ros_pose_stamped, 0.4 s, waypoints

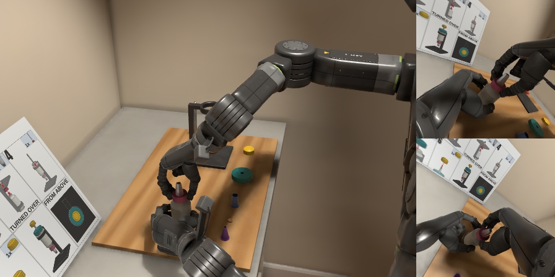R 521 133 124, 0 0 -100, 100 6 0, 24, tips 11 26 124, 24 66 125, 6 64 125, -10 42 56, -22 42 51. L 518 137 75, 18 -92 -34, -98 -19 0, 38, tips 16 -20 124, 24 -73 126, 7 -73 126, -10 -43 56, -22 -42 51. Base. Camera 154 815 700, 35 -80 -49, -92 -40 -1
right_pose: {position: {x: 0.5206, y: 0.1325, z: 0.1241}, orientation: {x: 0.685, y: 0.729, z: -0.001, w: 0.002}}
right_gripper: {position: 0.0238}
right_thumb: {thumb_x: 0.0109, thumb_y: 0.0260, thumb_z: 0.1240}
right_index: {index_x: 0.0235, index_y: 0.0655, index_z: 0.1251}
right_middle: {middle_x: 0.0058, middle_y: 0.0642, middle_z: 0.1249}
right_ring: {ring_x: -0.0104, ring_y: 0.0424, ring_z: 0.0562}
right_little: {little_x: -0.0217, little_y: 0.0415, little_z: 0.0514}
left_pose: {position: {x: 0.5178, y: 0.1374, z: 0.0752}, orientation: {x: 0.633, y: -0.519, z: 0.444, w: 0.366}}
left_gripper: {position: 0.0380}
left_thumb: {thumb_x: 0.0157, thumb_y: -0.0203, thumb_z: 0.1239}
left_index: {index_x: 0.0241, index_y: -0.0734, index_z: 0.1258}
left_middle: {middle_x: 0.0068, middle_y: -0.0733, middle_z: 0.1256}
left_ring: {ring_x: -0.0102, ring_y: -0.0429, ring_z: 0.0559}
left_little: {little_x: -0.0219, little_y: -0.0417, little_z: 0.0506}
base: {forward: 0.0000, left: 0.0000, turn_left: 0.000}

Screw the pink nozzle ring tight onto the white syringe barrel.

right_pose: {position: {x: 0.5201, y: 0.1322, z: 0.1238}, orientation: {x: 0.790, y: 0.613, z: -0.001, w: 0.003}}
right_gripper: {position: 0.0088}
right_thumb: {thumb_x: 0.0213, thumb_y: 0.0473, thumb_z: 0.1179}
right_index: {index_x: 0.0220, index_y: 0.0567, index_z: 0.1225}
right_middle: {middle_x: 0.0056, middle_y: 0.0557, middle_z: 0.1216}
right_ring: {ring_x: -0.0106, ring_y: 0.0427, ring_z: 0.0559}
right_little: {little_x: -0.0209, little_y: 0.0405, little_z: 0.0521}
left_pose: {position: {x: 0.5173, y: 0.1368, z: 0.0749}, orientation: {x: 0.634, y: -0.518, z: 0.445, w: 0.364}}
left_gripper: {position: 0.0236}
left_thumb: {thumb_x: 0.0179, thumb_y: -0.0501, thumb_z: 0.1149}
left_index: {index_x: 0.0217, index_y: -0.0556, index_z: 0.1213}
left_middle: {middle_x: 0.0060, middle_y: -0.0596, middle_z: 0.1212}
left_ring: {ring_x: -0.0106, ring_y: -0.0424, ring_z: 0.0556}
left_little: {little_x: -0.0214, little_y: -0.0413, little_z: 0.0514}
base: {forward: -0.0001, left: -0.0002, turn_left: 0.000}
